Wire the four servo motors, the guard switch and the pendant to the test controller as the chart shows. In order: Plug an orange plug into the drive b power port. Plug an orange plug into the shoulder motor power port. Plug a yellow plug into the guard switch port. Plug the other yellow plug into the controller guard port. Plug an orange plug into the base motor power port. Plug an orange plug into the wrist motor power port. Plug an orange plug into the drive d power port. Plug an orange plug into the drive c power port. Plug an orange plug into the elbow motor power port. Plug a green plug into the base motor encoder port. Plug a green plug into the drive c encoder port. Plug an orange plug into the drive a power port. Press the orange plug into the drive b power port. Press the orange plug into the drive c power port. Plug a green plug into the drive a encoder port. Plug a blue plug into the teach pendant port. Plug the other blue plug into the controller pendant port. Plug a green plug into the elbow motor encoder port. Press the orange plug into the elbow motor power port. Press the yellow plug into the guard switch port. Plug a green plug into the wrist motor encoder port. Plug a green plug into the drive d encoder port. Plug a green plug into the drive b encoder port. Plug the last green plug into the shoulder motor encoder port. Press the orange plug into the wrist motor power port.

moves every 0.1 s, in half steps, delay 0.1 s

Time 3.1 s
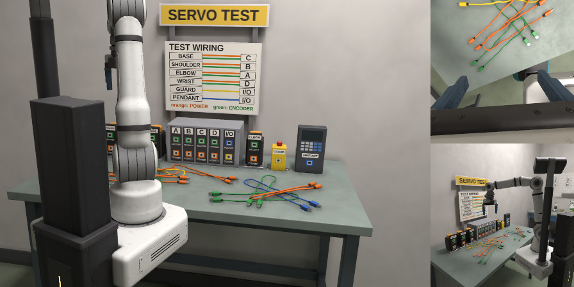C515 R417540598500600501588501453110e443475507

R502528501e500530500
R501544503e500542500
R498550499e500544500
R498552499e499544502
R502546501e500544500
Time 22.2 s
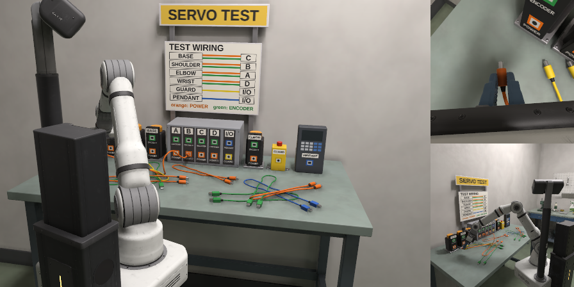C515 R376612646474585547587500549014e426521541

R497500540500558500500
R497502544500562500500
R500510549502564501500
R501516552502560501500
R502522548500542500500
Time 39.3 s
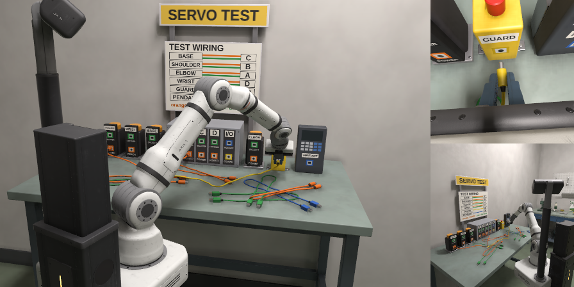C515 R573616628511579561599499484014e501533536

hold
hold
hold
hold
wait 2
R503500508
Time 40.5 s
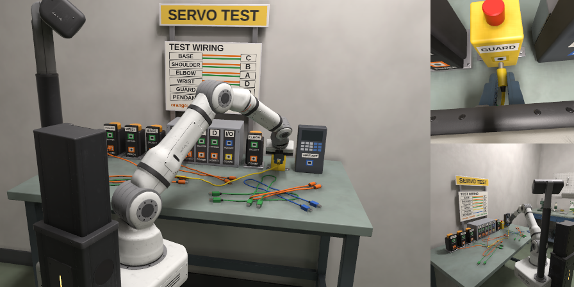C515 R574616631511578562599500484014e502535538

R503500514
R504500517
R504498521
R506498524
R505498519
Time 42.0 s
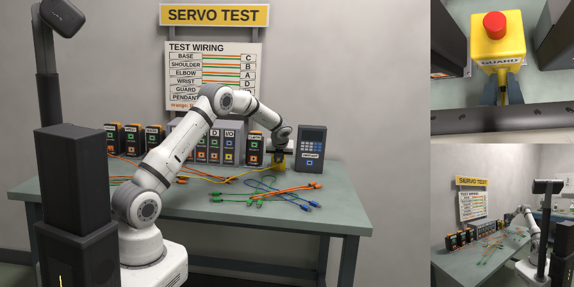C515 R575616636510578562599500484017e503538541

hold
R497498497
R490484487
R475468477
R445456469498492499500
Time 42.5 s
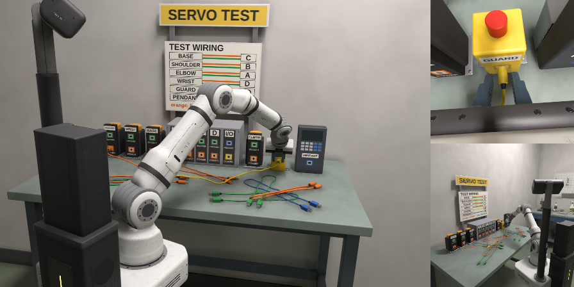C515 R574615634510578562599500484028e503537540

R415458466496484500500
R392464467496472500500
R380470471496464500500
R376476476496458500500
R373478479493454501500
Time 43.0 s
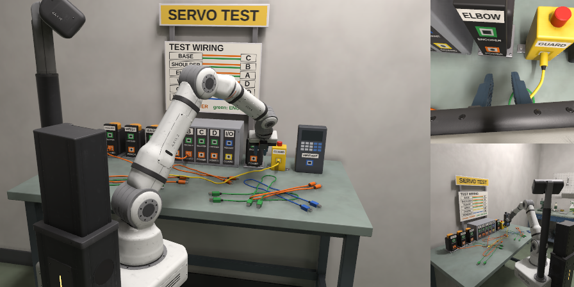C515 R549605626498580560600499505028e490524531

R370482480491448501500
R370484480492446499500
R369486482492444499500
R369486482493442497500
R369486482493440497500
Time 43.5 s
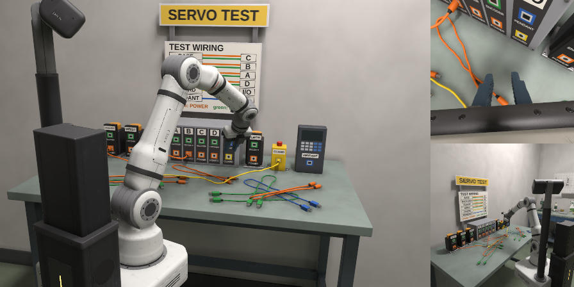C515 R512601621472584547585499553028e475515525

R370488480493440497500
R369488482494442498500
R369490484495444496500
R369492484496446494500
R369496484495450496500
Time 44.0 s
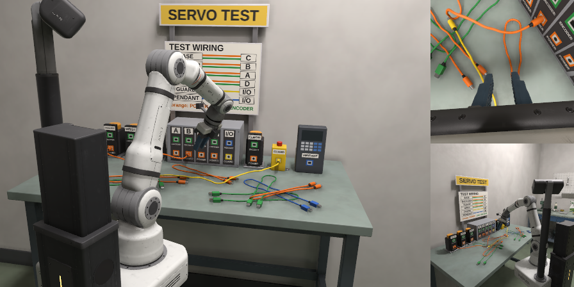C515 R481598616459587527553499585028e467513523

R371498483497454497500
R374504482497460497500
R387508487499468497500
R406516492499476497500
R435524495498484499500
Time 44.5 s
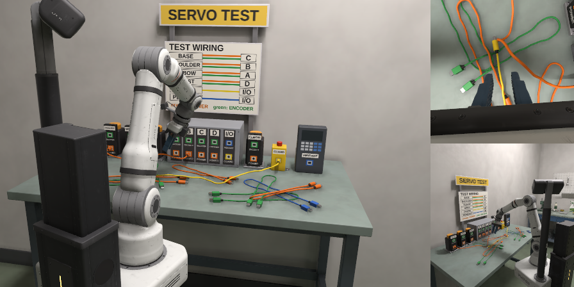C515 R447600611456589509519500598028e456511522

R458528498500492500500
R481520499
hold
hold
hold
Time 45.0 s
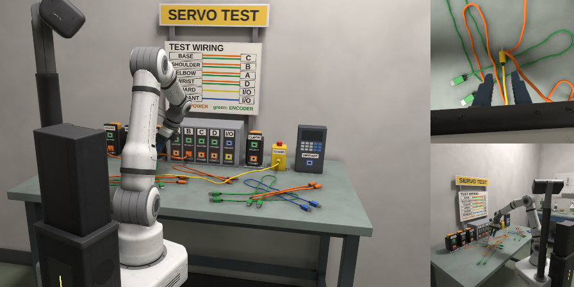C515 R442604610456589507516500599028e454511523

R483524504500500500494
R467548508500498500500
R458560509
R463554507500498500504
R470548505500498500500
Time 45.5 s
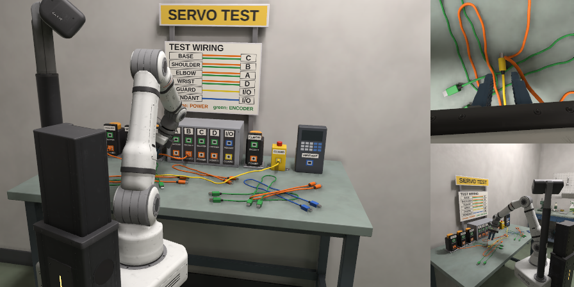C515 R435613611456589507515500599026e453512528

R474546505
R479540504500498500500
R484536502
R488530502
R493526501
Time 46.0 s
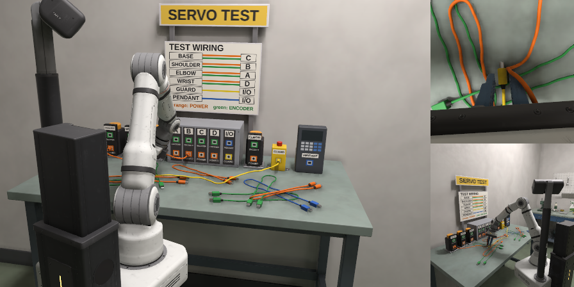C515 R430624612456589506513500599022e452515535

R496518500
R498514499
hold
hold
hold
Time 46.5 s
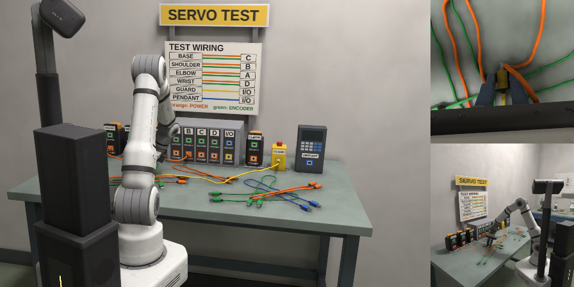C515 R429628612456589506513500599022e452517537

hold
R500500500500500500478
hold
hold
hold
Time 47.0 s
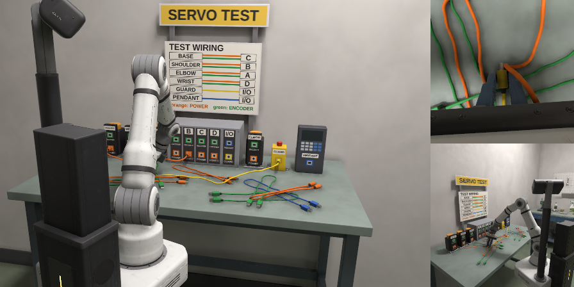C515 R429628612456589506513500599015e452517537

hold
hold
R500492500
R500478500
R500460500
R500446500
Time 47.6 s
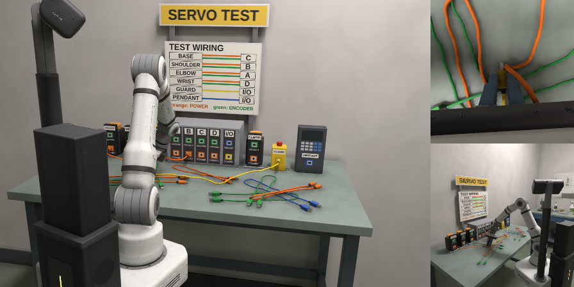C515 R429625612456589506513500599014e451516535

R500442500
R500444500
R500452500
R500460500
R500474500
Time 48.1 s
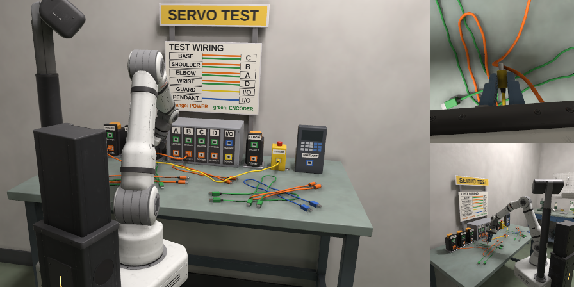C515 R429612612456590506513500599014e451513529

R499488497
hold
R500500500
hold
R509494499
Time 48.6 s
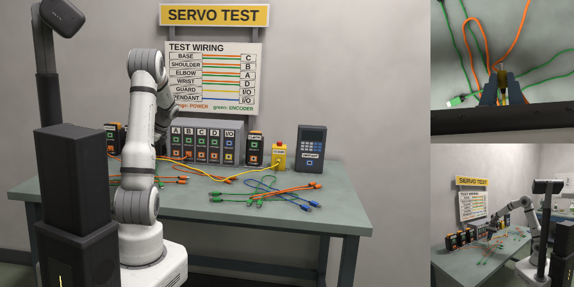C515 R429609612456589506513500599014e451512527

R526482495500502500500
R549468490500510500500
R572460486500518500500
R590458485502528501500
R602458483499536502500
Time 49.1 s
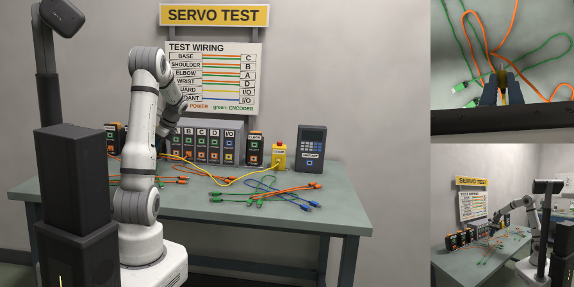C515 R441602611456589510522500598014e453511523

R608460483499540502500
R611464486500544500500
R613468492500548500500
R614470494500552500500
R616476497502554501500
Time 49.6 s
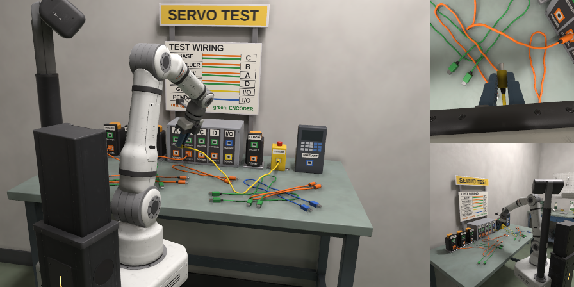C515 R473592608463588528561500579014e458508512

R616480501502556501500
R616484506502556501500
R618492513501556498500
R615504520501556498500
R610514531502554501500
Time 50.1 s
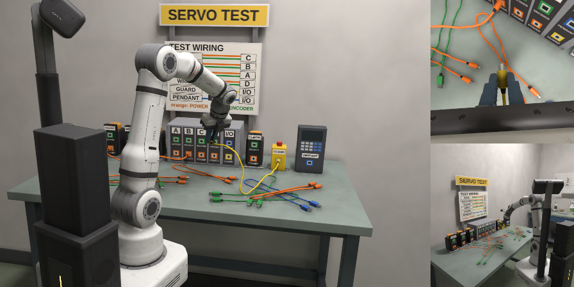C515 R500589610478588543589500545014e462508511

R598532546502552501500
R578554559503550499500
R549572571503546499500
R518580578503542499500
R497580577501536498500
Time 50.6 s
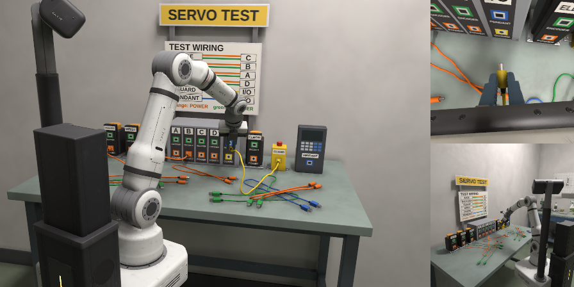C515 R522603626500587549600501499014e472515526

R484572567501528498500
R482560555503518499500
R487546544503510499500
R493528529
R497512514
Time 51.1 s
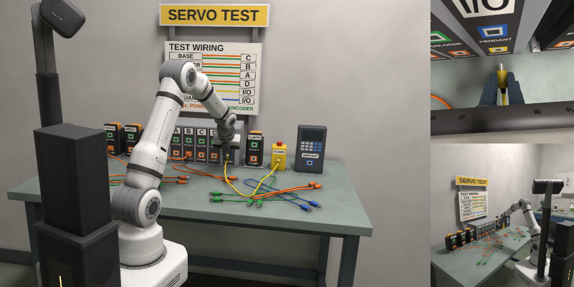C515 R519617639508587549599500484014e474521538

R497502503500500500500
hold
hold
hold
R501498507
R505498515
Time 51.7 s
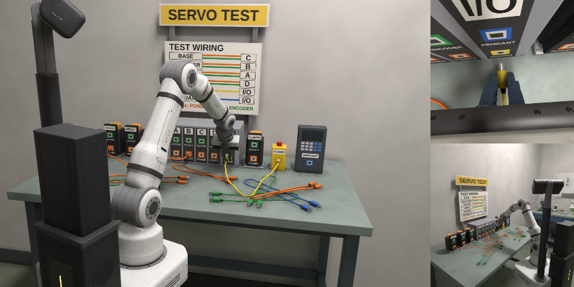C515 R519617639508587549599500484014e474521538

R503498519
R504498517
R503500514
R504500512
R503500514
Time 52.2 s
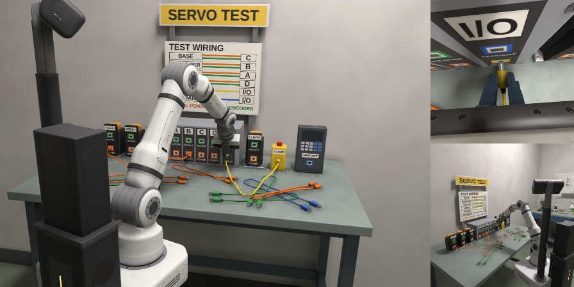C515 R520617644508587549599500484014e475523542

R502498516
R504498521
R506498524
R504500521
hold
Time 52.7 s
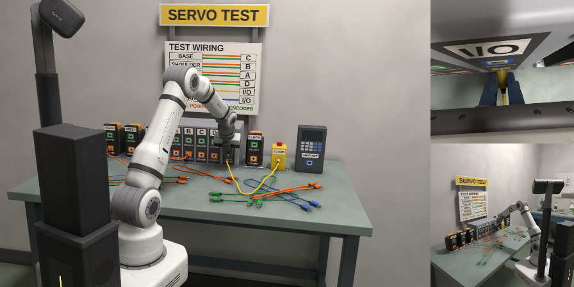C515 R520617647508587548599500484014e476525544

R501498507
R501498503
R500498500
hold
hold
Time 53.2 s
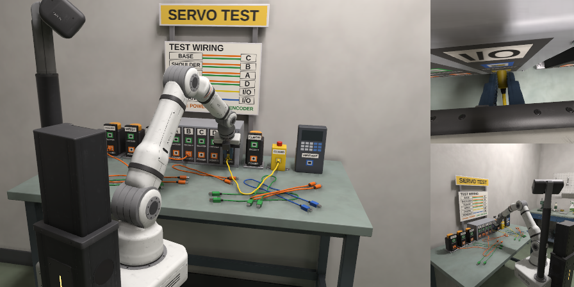C515 R520617647508587549599500484014e476525544

hold
hold
R502498501500500500515
R502498501500500500514
hold
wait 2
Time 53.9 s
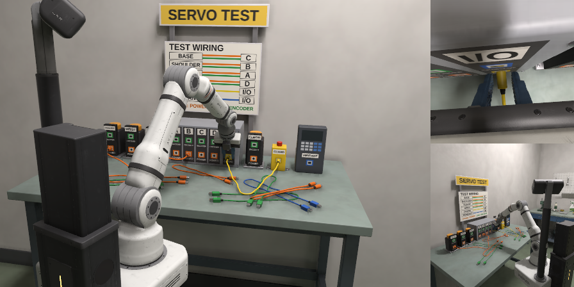C515 R521617647508587549599500484028e476525544

hold
R496490494
R490474481
R473460465500508500500
R453458451500520500500
R437468449500532500500
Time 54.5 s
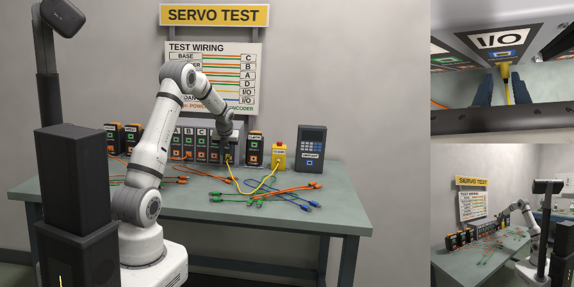C515 R517611642510587549598500480028e473521539

R436480450497538501500
R439492458497542501500
R442496462497546501500
R440500463497548501500
R440500463497552503500
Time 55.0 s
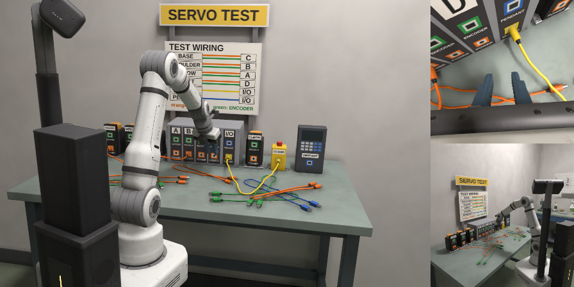C515 R502608630526587541585500447028e461513528

R435504459497558503500
R426506453499566502500
R416512447499572502500
R409516442499576504500
R411524443499570504500
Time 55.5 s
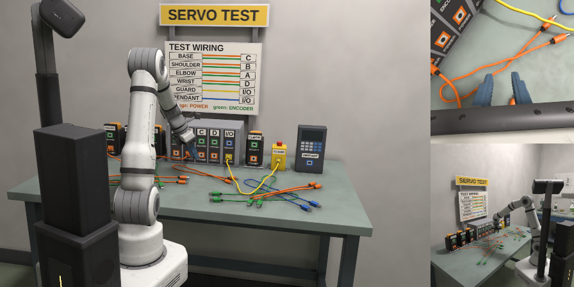C515 R484609617542588521544500410028e452512525

R421534449499558504500
R446542463499540504500
R472546478499522504500
R491536490
R500518496
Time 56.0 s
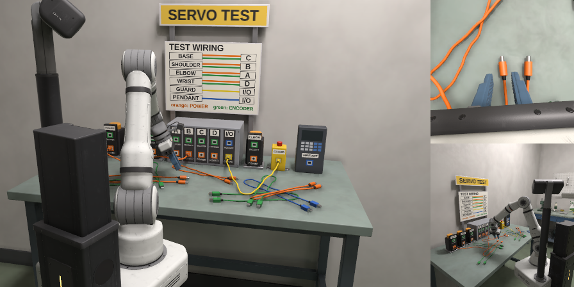C515 R470619606545589503508500400028e446513530

hold
hold
hold
R512516503500498500500
R523534503500496500500
R523540503500496500500
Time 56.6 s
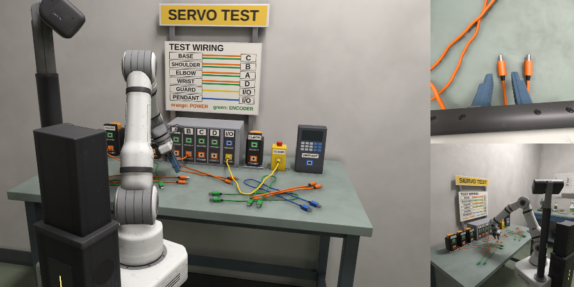C515 R471622606545589504509500400028e447514532

R514532502500496500500
R508520501
R503514499
hold
hold
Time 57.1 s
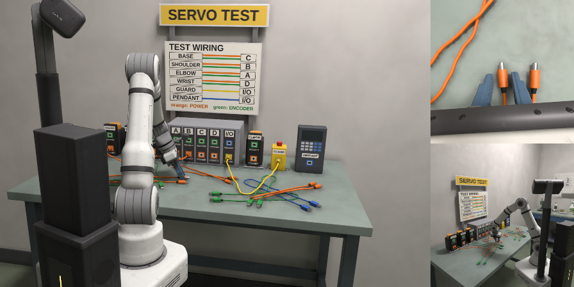C515 R474629606544589504511499401028e447516535

R500500500
hold
R500500500500500500472
hold
hold
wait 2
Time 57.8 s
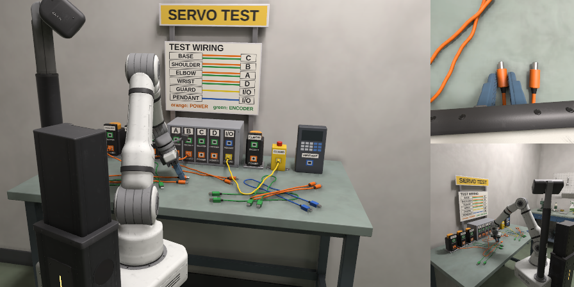C515 R474629606544589504511500401015e447516535

hold
R500498500
R500486500
R500470500
R500452500
R500442500
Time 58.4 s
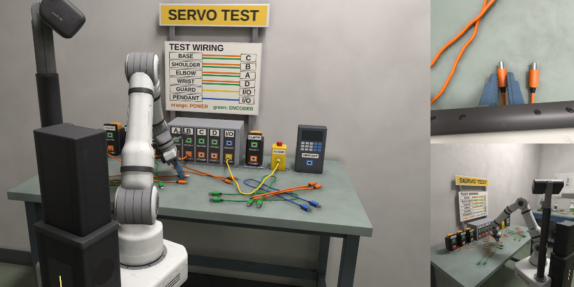C515 R474625606544589504511500401014e447514532

R502440501
R503446499
R500456500
R500466500
R500482500
